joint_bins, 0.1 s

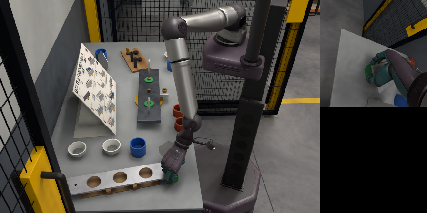R joints -63 82 31 87 39 -35 -70, 121 559 16, 14 -2 -99, 14 99 0, 40, tips 15 16 124, 23 72 125, 7 71 125, -10 40 60, -21 40 54. Torso joints 853. Base. Camera -118 1324 1033, 28 -72 -63, -93 -36 0

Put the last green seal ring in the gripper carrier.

127 128 128 128 129 128 128 69 128 128 128 128 128 128 128 128 128 128 128 128 128 128 128 128 128 128 128
